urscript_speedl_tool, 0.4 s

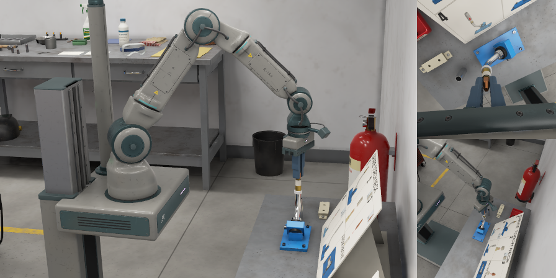R 247 724 1846, 0 100 0, -60 0 -80, 11. Base. Camera 918, -1 31 95, 100 3 0

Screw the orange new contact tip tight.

speedl(in_tool([0.001, -0.001, 0.001, 0.00, 0.00, 2.00]), a=5)
rq_move(255)
set_base([0.000, 0.000, 0.000])
